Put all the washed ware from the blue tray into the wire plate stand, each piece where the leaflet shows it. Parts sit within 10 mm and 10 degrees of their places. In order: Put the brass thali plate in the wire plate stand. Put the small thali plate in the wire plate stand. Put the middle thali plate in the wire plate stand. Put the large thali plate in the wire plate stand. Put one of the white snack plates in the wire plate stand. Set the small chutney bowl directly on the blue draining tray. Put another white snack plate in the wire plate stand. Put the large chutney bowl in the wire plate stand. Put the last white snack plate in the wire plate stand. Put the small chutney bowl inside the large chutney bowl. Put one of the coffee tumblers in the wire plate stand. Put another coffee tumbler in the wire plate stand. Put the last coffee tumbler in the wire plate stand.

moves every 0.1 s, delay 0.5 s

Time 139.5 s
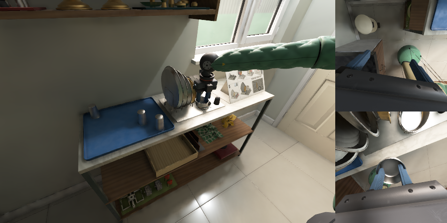C539 R547608406500600500595500530038e650523336 L351570292501600499597499524110e310553179

R506518535501512500500
R504517523501508500500
R502515513501505500500
R501508505
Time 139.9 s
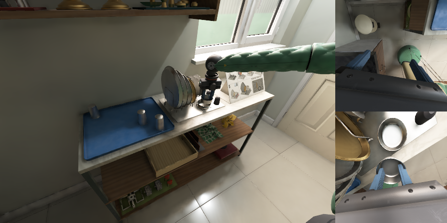C539 R558615425500600500600500508038e649529340 L351570292501600499597499524110e310553179

hold
R501499499
hold
R501501499
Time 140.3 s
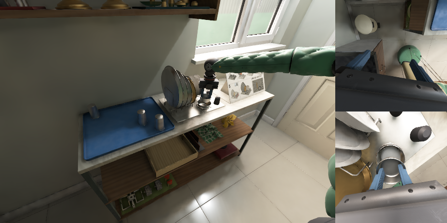C539 R561623440500600500600500490038e642532346 L351570292501600499597499524110e310553178

R502508499
R503516499
R503519500
R502519500
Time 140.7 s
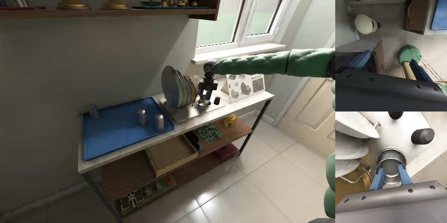C539 R561625441500600500599500488038e641534347 L351570292501600499597499524110e310553179

R501516499e492505507
R501512499
R501505499
hold
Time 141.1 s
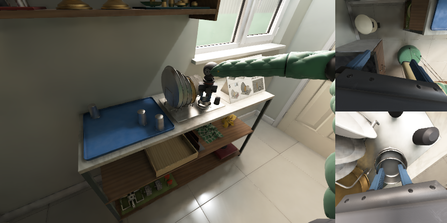C539 R562630441500600500599500489038e641535348 L351570292501600499597499524110e310553179

hold
hold
R501500499500500500490
hold
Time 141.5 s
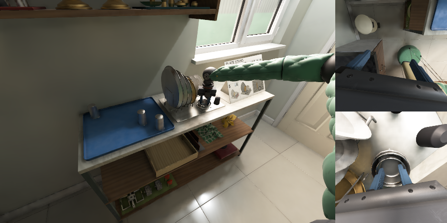C539 R562637441500600500599500489038e640537349 L351570292501600499597499524110e310553178

hold
hold
R501493499
R501482499
R503473494500498501500
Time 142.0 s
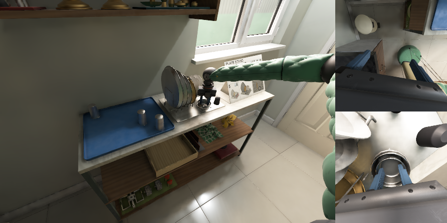C539 R562637442500600501599501489038e640538349 L351570292501600499597499524110e310553179

R505470486500492501500
R507473479500487501500
R508476475500484501500
R509480473500482501500e516497485
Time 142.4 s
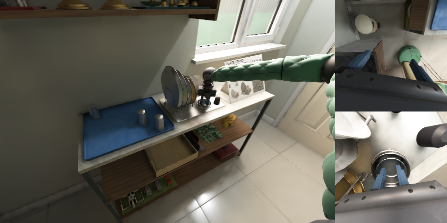C539 R562636441500600500599500489028e640537349 L351570292501600499597499524110e310553178

R506483472499481501500e514496486
R501485470499481501540e512499488
R497485470499481501500e509498490
R492485470500481500500
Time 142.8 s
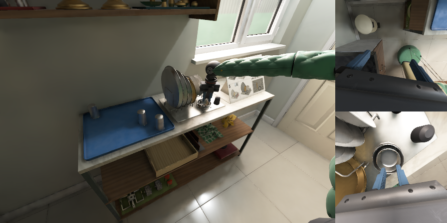C539 R563625436499600501600501499028e646534343 L351570292501600499597499524110e310553178

R487486469500481500500
R483488469500482500500
R480490469500482499500
R478491471500481499500
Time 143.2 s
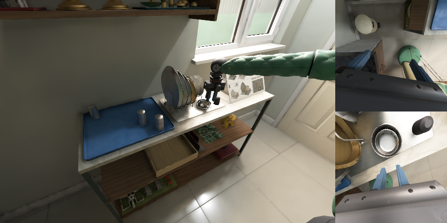C539 R565618424497600500596503527028e654533335 L351570292501600499597499524110e310553179

R475492471500481499500e491493508
R473493474500482500500e489493510
R471493476500481500500e486493513
R470495477500481500500e482494516
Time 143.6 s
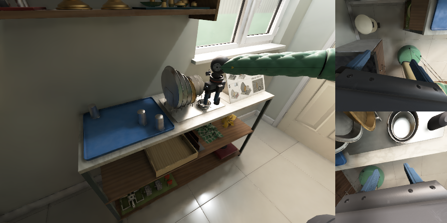C539 R559612411497600500585502553068e658532332 L351570292501600499597499524110e310553179

R469496479500481500500e481493517
R468498481500481500500e478493519
R467499484500482500500
R466500487500482500500
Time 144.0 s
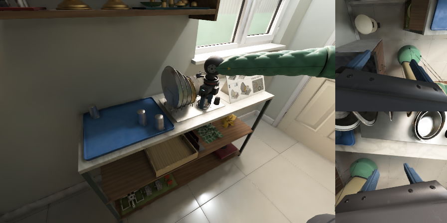C539 R548609399499600500567501574068e656529333 L351570292501600499597499524110e310553179

R466499490500481501500
R466499492500481501500e470495522
R466501494500481500500e467495523
R465502497500482500500e467498523
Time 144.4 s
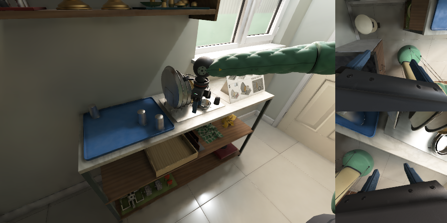C539 R536608391500600500546500589068e649526339 L351570292501600499597499524110e310553179

R464501501500482501500e464500523
R463500505500481501500e462501523
R464500509500481500500e462502522
R466503512500482500500e462504521
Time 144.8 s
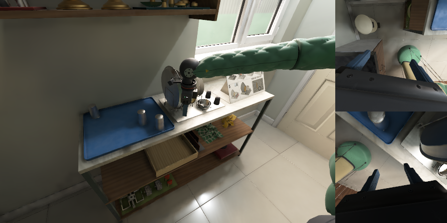C539 R518608384500600500515500599068e638524348 L351570292501600499597499524110e310553179

R468508512501483501500e462508520
R475513509501488501500e470510516
R486517504500493501500e478512512
R495514501500496500500
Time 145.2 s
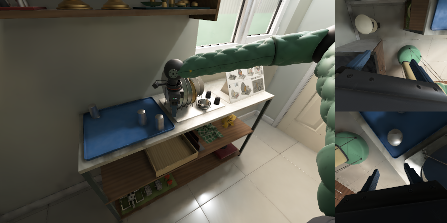C539 R502609385500600500487500599068e624522357 L351570292501600499597499524110e310553179

hold
hold
R501498499
hold
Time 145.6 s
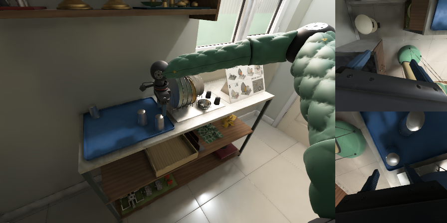C539 R490612389500600500465500594068e610524364 L352570292501600499597499524110e311553179

R500502499
R500509499
R500514499
R501515499
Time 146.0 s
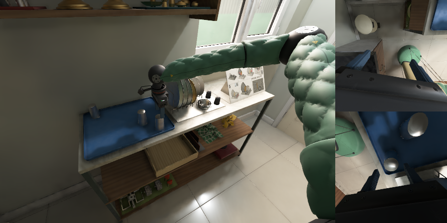C539 R487617389500600500460500592068e608526365 L352570292501600499597499524110e311553179

R501514499
R501513499
R501509499
R501504499
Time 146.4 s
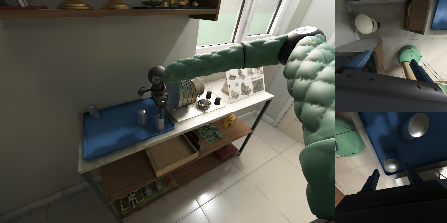C539 R487618389500600500460500592068e607527366 L352570292501600499597499524110e311553179

hold
R501499499500500501460
R501499499500500501460
R501498499500500500460
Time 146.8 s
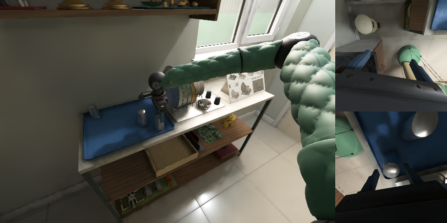C539 R487625389500600500460500592068e606531367 L352570292501600499597499524110e311553179

R501498499500500500460
R501499499500500500460
R501499499500500500490
R501498499500500500490
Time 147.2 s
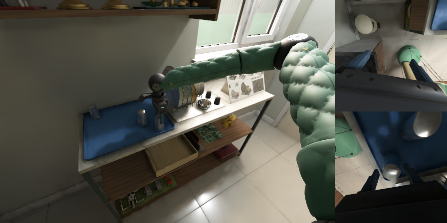C539 R487626389500600500460500592068e606531367 L352570292501600499597499524110e311553179

R501493500500500500490
R501487500
R502481499e498491499
R502479499
R501482499
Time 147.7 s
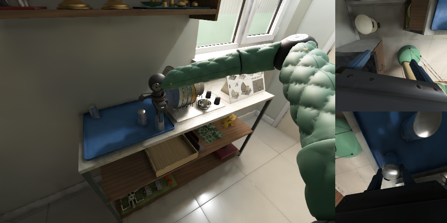C539 R486626389500600500460500592046e606531367 L352570292501600499597499524110e311553179

R501487498
R501492499
hold
hold
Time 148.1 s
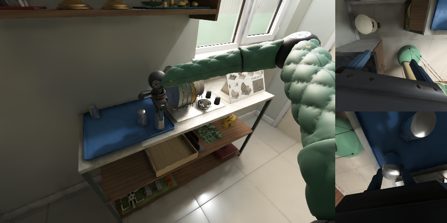C539 R487622389500600500460500592046e607529366 L352570292501600499597499524110e311553179

hold
R508491497
R516483494
R529482489501500501500
